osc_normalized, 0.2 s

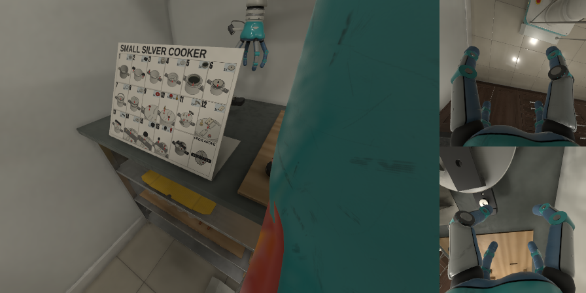R 340 -680 193, 0 0 -100, -77 -64 0, 87, tips 0 -50 123, 50 0 123, 0 50 123, -50 0 123. L 303 298 150, 0 0 -100, -50 -87 0, 126, tips 0 73 123, 73 0 123, 0 -73 123, -73 0 123. Base. Head -60 38. Camera 121 -75 292, 39 -68 -62, -87 -50 0

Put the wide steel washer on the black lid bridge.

[-0.003, 0.000, 0.001, 0.000, 0.000, 0.000, -0.38, 0.000, 0.000, 0.000, 0.000, 0.000, 0.000, 0.000, 0.000, 0.000, 0.000, 0.000, 0.000, -0.003, 0.000, 0.001, 0.000, 0.000, 0.000, -1.00, 0.000, 0.000, 0.000, 0.000, 0.000, 0.000, 0.000, 0.000, 0.000, 0.000, 0.000, 0.000, -0.334, -0.002, 0.005, 0.000, 0.000]
